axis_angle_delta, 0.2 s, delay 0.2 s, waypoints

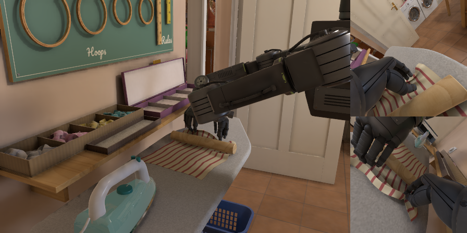R 581 -199 917, 0 1 -100, 0 100 1, 0, tips 11 43 100, 18 47 106, 0 46 105, -10 40 103, -24 41 92. L 445 -168 916, 0 0 -100, 0 100 0, 20, tips 12 -23 105, 17 -56 106, 3 -56 106, -11 -56 102, -23 -57 92. Base. Camera 37 911 1366, 48 -82 -30, -87 -50 0

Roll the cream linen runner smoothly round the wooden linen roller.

right position: -0.4 1.7 1.3; rotation: 1.00 0.03 -0.04 0.8; thumb: 0.8 2.9 -2.3; index: -0.2 -2.6 -1.4; middle: 0.4 -1.3 -0.7; ring: -0.1 0.1 0.0; little: 0.0 0.1 0.0
left position: 0.4 -0.7 1.8; gripper: 3.5; thumb: 0.0 1.0 0.0; index: 0.0 -1.0 0.0; middle: 0.0 -1.0 0.0; ring: 0.0 -1.0 0.0; little: 0.0 -1.1 0.0
